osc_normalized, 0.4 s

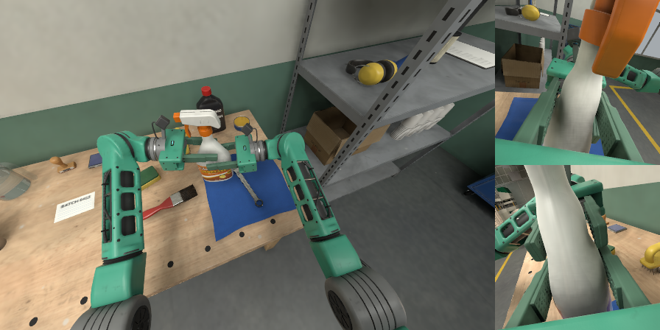R 586 40 206, 9 99 -9, 100 -9 0, 55. L 583 9 244, -9 -99 -14, -100 9 0, 47. Base. Camera 270 -15 606, 55 -12 -82, -20 -98 0

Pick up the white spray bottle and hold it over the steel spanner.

[0.003, 0.004, 0.002, 0.000, 0.000, 0.000, 0.12, 0.000, 0.000, -0.003, 0.000, 0.000, 0.000, -0.41, 0.000, 0.000, 0.000]
